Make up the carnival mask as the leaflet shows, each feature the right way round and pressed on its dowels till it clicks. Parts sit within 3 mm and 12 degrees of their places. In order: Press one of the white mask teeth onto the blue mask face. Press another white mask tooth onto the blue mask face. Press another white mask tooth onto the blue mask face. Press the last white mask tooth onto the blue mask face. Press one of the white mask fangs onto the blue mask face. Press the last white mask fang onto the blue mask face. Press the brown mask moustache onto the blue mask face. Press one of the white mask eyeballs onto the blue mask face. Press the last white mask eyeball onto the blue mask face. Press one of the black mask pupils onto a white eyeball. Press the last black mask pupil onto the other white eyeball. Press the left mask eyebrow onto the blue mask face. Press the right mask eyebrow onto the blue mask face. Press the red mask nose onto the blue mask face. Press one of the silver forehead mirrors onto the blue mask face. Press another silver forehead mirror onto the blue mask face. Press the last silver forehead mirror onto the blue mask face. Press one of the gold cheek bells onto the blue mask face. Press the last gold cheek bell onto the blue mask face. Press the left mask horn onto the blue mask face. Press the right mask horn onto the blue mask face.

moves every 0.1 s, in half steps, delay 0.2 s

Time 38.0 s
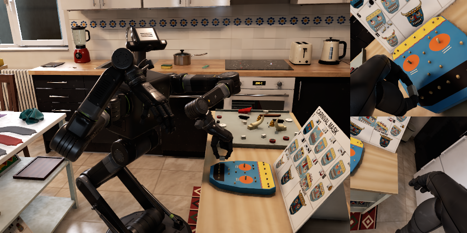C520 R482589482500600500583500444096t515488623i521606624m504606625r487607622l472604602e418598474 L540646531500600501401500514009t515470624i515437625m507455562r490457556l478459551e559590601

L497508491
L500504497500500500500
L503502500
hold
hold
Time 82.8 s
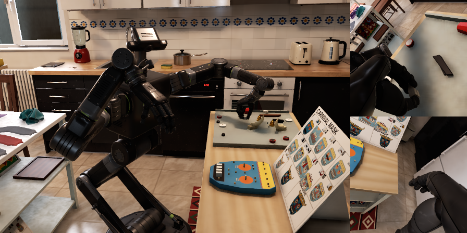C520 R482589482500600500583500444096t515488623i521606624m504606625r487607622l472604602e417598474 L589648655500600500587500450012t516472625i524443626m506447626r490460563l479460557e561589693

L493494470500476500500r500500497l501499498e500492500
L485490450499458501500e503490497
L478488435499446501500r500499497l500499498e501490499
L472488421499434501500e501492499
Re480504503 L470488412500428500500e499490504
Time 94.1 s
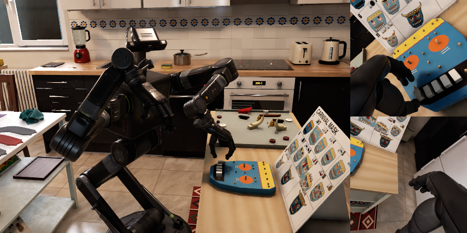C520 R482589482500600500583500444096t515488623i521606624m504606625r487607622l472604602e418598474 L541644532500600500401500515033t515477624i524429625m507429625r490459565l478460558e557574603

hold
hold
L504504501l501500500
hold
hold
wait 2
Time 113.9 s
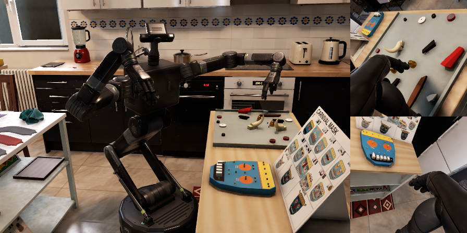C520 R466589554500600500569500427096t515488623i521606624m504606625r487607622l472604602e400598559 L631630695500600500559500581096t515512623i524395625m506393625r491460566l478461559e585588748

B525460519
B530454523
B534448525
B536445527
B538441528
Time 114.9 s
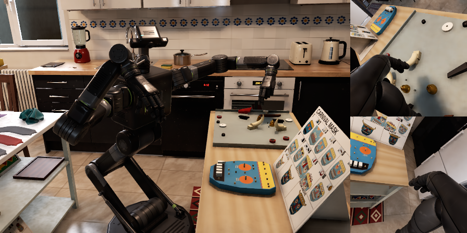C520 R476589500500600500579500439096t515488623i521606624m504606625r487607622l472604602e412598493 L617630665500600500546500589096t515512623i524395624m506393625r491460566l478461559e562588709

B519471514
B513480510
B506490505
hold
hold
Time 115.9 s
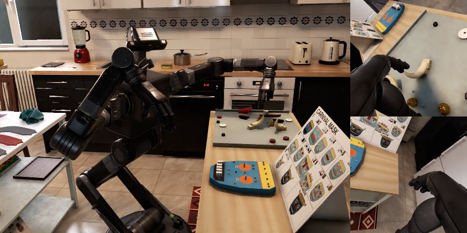C520 R482589482500600500583500444096t515488623i521606624m504606625r487607622l472604602e417598475 L613630655500600500541500591096t515512623i524395624m506393625r491460566l478461559e557588698

hold
L511502503500488500500t500496501i500505501m500505500
L517502503501476501500t500490501i500510501m500510500
L525502506500458503500t500489501i500511500m500512500
L530504510500446506500t500487500i500508499m500512500
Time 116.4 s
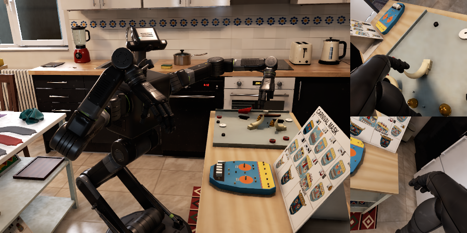C520 R482589482500600500583500444096t515488623i521606624m504606625r487607622l472604602e417598475 L614630655500600500536500593096t515510624i524399626m506396625r491460566l478461559e556588698

L532504513500436506500t500488500i500508499m500512500
L535504513500430506500t500487500i500512500m500512500
L534504514499426504500t500486500i500512500m500512500
L534506514499424504500t500488500i500512500m500512500
L531506517499424504500t500498500i500501500m500501500r500500499
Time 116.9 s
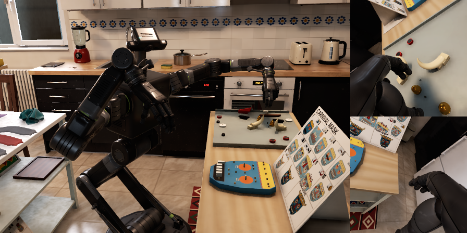C520 R482589482500600500583500444096t515488623i521606624m504606625r487607622l472604602e417598475 L620630657496600500489500599059t515490624i524416625m506416625r491460566l478461559e552591704

L531506517497426503500t500494499i500503499m500503499r500500498l500500498
L530506519497426503500t500499500i500503500m500503500r499500500l501500500
L527508519497424503500t500499500i500502500m500503500
L524508519496424504500t500495500i500504500m500504500r500499499l500500499
L522508520494426503500t500499500i499500500m500501500r500499500l500500501
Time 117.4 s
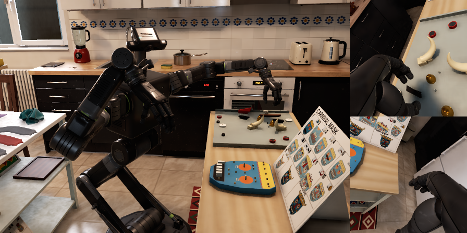C520 R482589482500600500583500444096t515488623i521606624m504606625r487607622l472604602e417598475 L626631661495600495433500575041t515480624i524425625m506425625r490460565l479461559e545595711

L522508520494424503500t500496500i500502500m500502500r500500499l500499500
L520508520496424501500t500502500i500500501m500499500r500500501l500500501
L517508520496424501500
L515510521496426501500r500500501
L515510521494426500500i500500499
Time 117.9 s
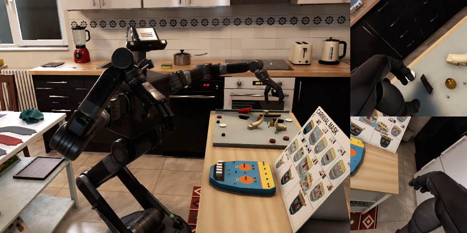C520 R482589482500600500583500444096t515488623i521606624m504606625r487607622l472604602e417598475 L630632666498599489402500522037t515478624i524426626m506427625r490460565l478461559e542598714

L514510523494426500500
L511510523494424500500
L508512523496422499500
L507512521496424499500
Re475500503 L507512521496424499500e519480485
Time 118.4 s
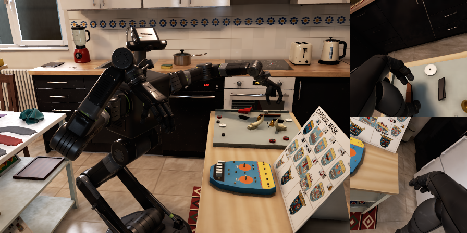C520 R482589482500600500583500444096t515488623i521606624m504606625r487607622l472604602e417598475 L633634671507599485410500456039t515480624i524426625m506426625r490460566l478461559e544597712

L507512524496424499500e520478480
L504510524497426497500e521476476
L501514524499426496500e521482473
L501514524499426496500e526480472
L501514524499424496500e527480468
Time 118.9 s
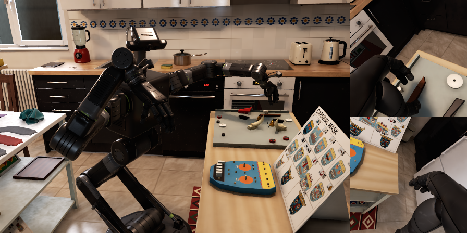C520 R482589482500600500583500444096t515488623i521606624m504606625r487607622l472604602e417598475 L633636677518598490453500412039t515480624i524426625m506426625r490460566l478461559e551592706

L498516524499424496500
L497516525500424497500
L496518527500426497500
L494518525501426496500
L494520525501428496500
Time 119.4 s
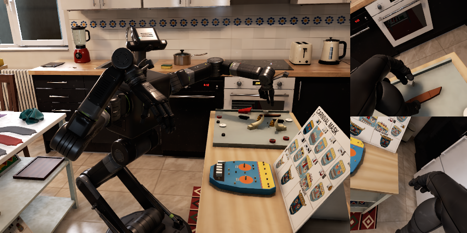C520 R482589482500600500583500444096t515488623i521606624m504606625r487607622l472604602e417598475 L632639683524597502506500400039t515480624i524426625m506426625r490460566l478461559e558588696

L496520524503432497500e519496468
L496520524501436499500
L496520521501444499500
L496522518501452499500
L498520516503460497500
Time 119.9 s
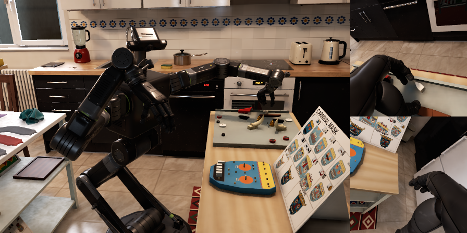C520 R482589482500600500583500444096t515488623i521606624m504606625r487607622l472604602e417598475 L630642689522596516559500419039t515480624i524426625m506426625r490460566l478461559e565589685

L501518513501470499500
L501516510500478500500
L504512507500486500500
hold
hold
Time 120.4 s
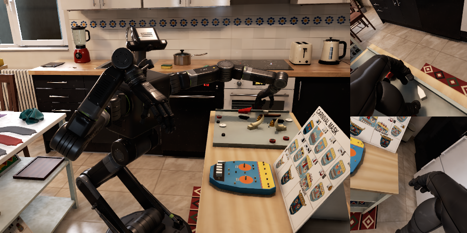C520 R482589482500600500583500444096t515488623i521606624m504606625r487607622l472604602e417598475 L628646692518596523579500439039t515480624i524426625m506426625r490460566l478461559e568592680

hold
L510516507
L515528513
L517538514501498501500
L515538510
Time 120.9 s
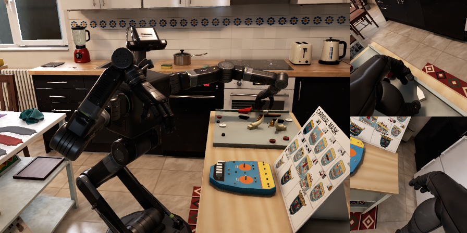C520 R482589482500600500583500444096t515488623i521606624m504606625r487607622l472604602e417598475 L629648694518596523580500440039t515480624i524426625m506426625r490460566l478461559e568593679

L511532506
L508522503
hold
L508512503i500500501
hold
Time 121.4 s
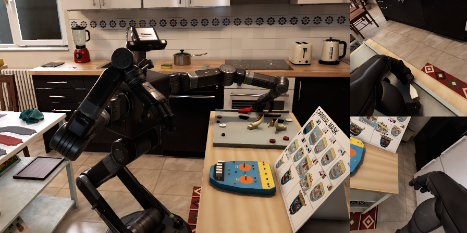C520 R482589482500600500583500444096t515488623i521606624m504606625r487607622l472604602e417598475 L630653695517595525581501441039t515480624i524427625m506426625r490460566l478461559e569596677

L510512502
hold
L508506503i499499501
L508492503
L508476503
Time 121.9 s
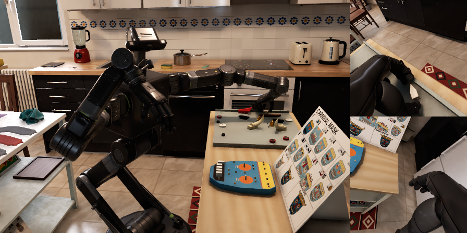C520 R482589482500600500583500444096t515488623i521606624m504606625r487607622l472604602e417598475 L630653695517595525581501441039t515480624i524426625m506426625r490460566l478461559e569596676

L508460503
L507462501i500501499e488466523
L506480500
hold
hold
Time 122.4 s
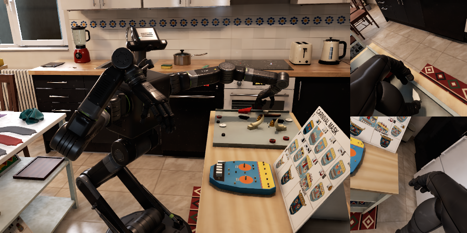C520 R482589482500600500583500444096t515488623i521606624m504606625r487607622l472604602e417599475 L630646695518595524580500441039t515480624i523427625m506426625r490460566l478461559e569592678

hold
L503504494499500501500
L499502490
L497504489
L499506493
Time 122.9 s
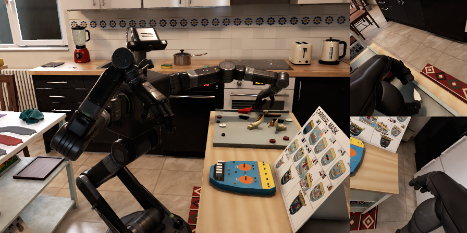C520 R482589482500600500583500444096t515488623i521606624m504606625r487607622l472604602e417599475 L629646694517596524580500441039t515480624i523427625m506426625r490460566l478461559e568592678

L501506496
hold
hold
hold
L511516506
L515530513
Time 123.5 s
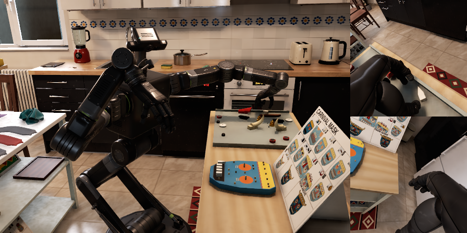C520 R482589482500600500583500444096t515488623i521606624m504606625r487607622l472604602e417599475 L628646693517596523580500441039t515480624i523427625m506426625r490460566l478461559e568592679

L517540514
L517538511500502500500
L513530507
L511522503
hold
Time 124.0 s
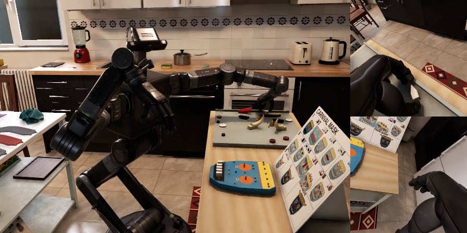C520 R482589482500600500583500444096t515488623i521606624m504606625r487607622l472604602e417599475 L630653695517596523580500440039t515480624i523427625m506426625r490460566l478461559e569596677

hold
L510514502i500499501
Li500498501
L508514503
hold
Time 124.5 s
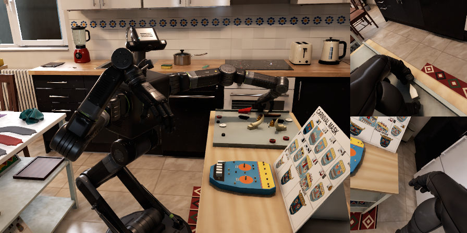C520 R482589482500600500583500444096t515488623i521606624m504606625r487607622l472604602e417599475 L630653695517596524580501440039t515480624i524427625m506426625r490460566l478461559e569596676

L508506503
L510492504
L508476503
L506460503
L506464500i500501500
L506480500
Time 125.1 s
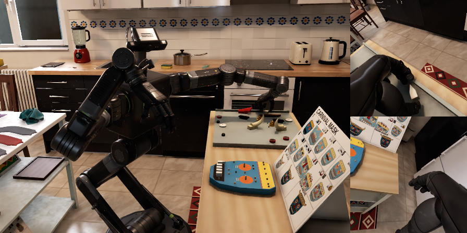C520 R482589482500600500583500444096t515488623i521606624m504606625r487607622l472604602e417599475 L630649695517596523580500440039t515480624i524425626m506426625r490460566l478461559e569594678

hold
hold
hold
L503504497500498500500
L497504491
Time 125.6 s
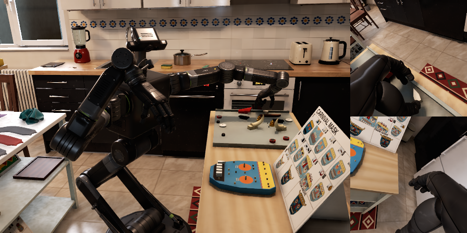C520 R482589482500600500583500444096t515488623i521606624m504606625r487607622l472604602e417599475 L630646695517596523580500440039t515480624i524426626m506426625r490460566l478461559e569593678

L497506489
L499506490
hold
hold
L506504500
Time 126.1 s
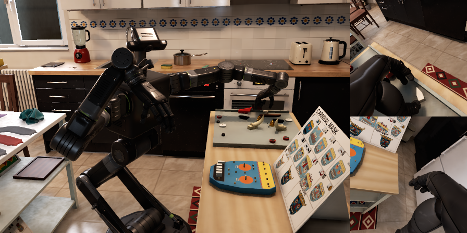C520 R482589482500600500583500444096t515488623i521606624m504606625r487607622l472604602e417599475 L628647693518596524580500440039t515480624i524426626m506426625r490460566l478461559e568593680

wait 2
L511516509
L515528513
L517538514
L515538510
L513532507
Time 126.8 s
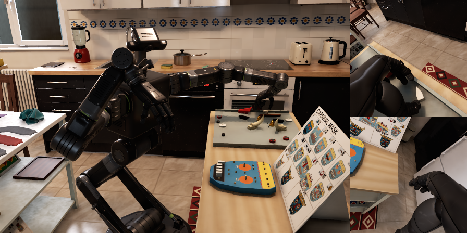C520 R482589482500600500583500444096t515488623i521606624m504606625r487607622l472604602e417599475 L629649694517596523580500441039t515480624i524426626m506426625r490460566l478461559e569595678

L510522504
L508516500
hold
hold
Li499499500
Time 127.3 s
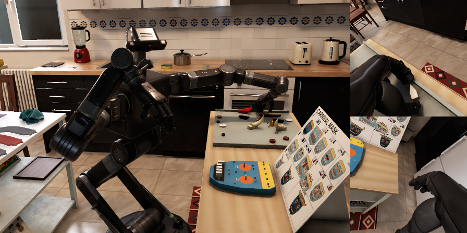C520 R482589482500600500583500444096t515488623i521606624m504606625r487607622l472604602e417599475 L630653695517595524580500441039t515480624i524427625m506426625r490460566l478461559e569597677

hold
L510506502
L510492502e491476523
L508476503i498499500
L507460501i499500500
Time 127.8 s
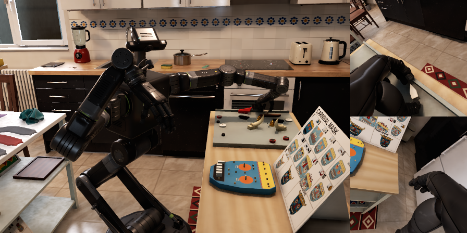C520 R482589482500600500583500444096t515488623i521606624m504606625r487607622l472604602e417599475 L630653695517596524580501440039t515480624i524426625m506426625r490460566l478461559e569596676

L504464501
L506480500i501501500
L507498501
hold
hold
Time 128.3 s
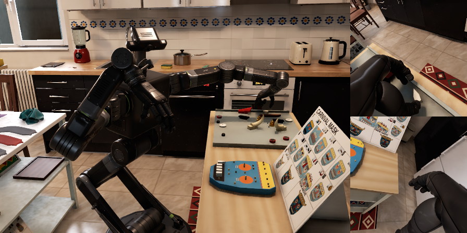C520 R482589482500600500583500444096t515488623i521606624m504606625r487607622l472604602e417598475 L630646695518596523580500440039t515480624i524426625m506426625r490460566l478461559e569593678

hold
Lt500504501i499495501m500504498
Lt500512502i497488502m499519487
Lt500521501i494476501m499526471
Lt501523499i496474498m500524457
Lt501517498i495483496m501512468
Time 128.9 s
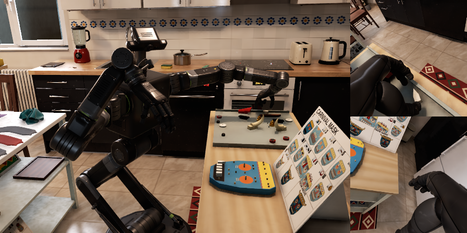C520 R482589482500600500583500444096t515488623i521606624m504606625r487607622l472604602e417598475 L630646695518596523580500441048t515492626i521412627m505445610r490460566l478461559e569593678

Lt500512497i496492497m501501483
Lm501500492
hold
Lt500502500
hold
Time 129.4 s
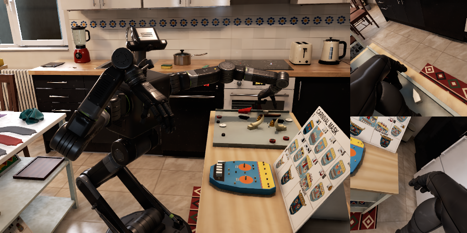C520 R482589482500600500583500444096t515488623i521606624m504606625r487607622l472604602e417598475 L630646695518596523580500441070t515511623i515397624m506456575r490460566l478461559e569593678

hold
L507502501497508503500t500488502i500506501
L507502501496520507500i500511501
L508502503491536511500t500488501i500511501
L508502503491548514500t500490500i500507499
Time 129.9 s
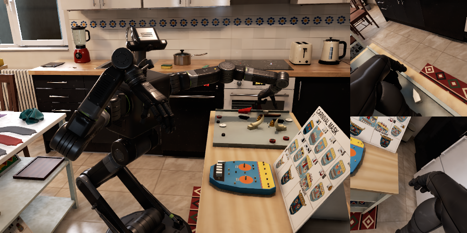C520 R482589482500600500583500444096t515488623i521606624m504606625r487607622l472604602e417598475 L630646695517596521577500436059t515503625i515403626m507456574r490460566l478461559e568592679

L510502502490558515500t500491499i500508499
L511504500490564518500t500490500i500509500
L511504500491566520500t500489500i500511500e470484552
L511504500494566523500t500489500i500511500
L511504500497566523500t500490500i500511500
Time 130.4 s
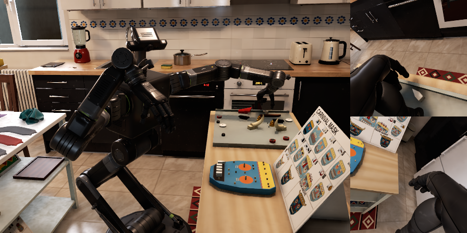C520 R482589482500600500583500444096t515488623i521606624m504606625r487607622l472604602e417598475 L631646695512599508545502411039t515490624i515417626m507456574r490460566l478461559e563590688

L511504497500566523500t500491500i500513500
L511504497501566521500t500491500i500506500
L511504497503564520500t500491500i500507500
L510504499505560520500t500498499i500506499r500500499
L510504496506556517500t500499500i500503500r500501500
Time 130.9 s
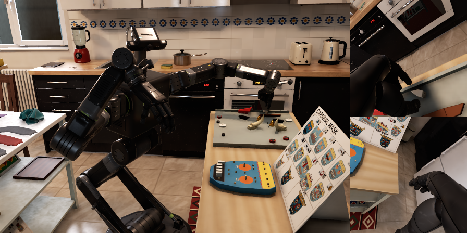C520 R482589482500600500583500444096t515488623i521606624m504606625r487607622l472604602e417598475 L631646694497600505491505400016t515475625i515432626m507456574r490460566l478461559e559590694

L509506497508550514500t500499499i500502499r500501500
L509506497507544513500t500494499i501505499m500500499r500500499l501500499
L507506499507536510500t499500500i500500499m499500500r500499500l501500500
L506504497504528507500t500498500i500503500r500499500
L504504499504518504500t500501501i499497501r500500501l500500501
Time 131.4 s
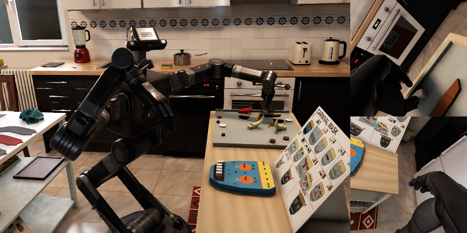C520 R482589482500600500583500444096t515488623i521606624m504606625r487607622l472604602e417598475 L632647693488598514450506413007t515470624i516439625m507456573r490460565l479461559e557591699

L506504500503512503500
L506504500
hold
Li500499500
hold
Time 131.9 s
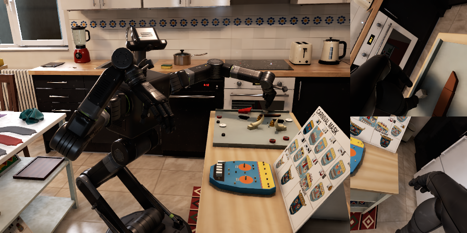C520 R482589482500600500583500444096t515488623i521606624m504606625r487607622l472604602e417598475 L632647693487597518440507420009t515471625i515437625m506456574r490460566l479461560e556591700

hold
L504516501499500501500
L504526501
L504534501499502501500
L506530500
L506526500
L506522500
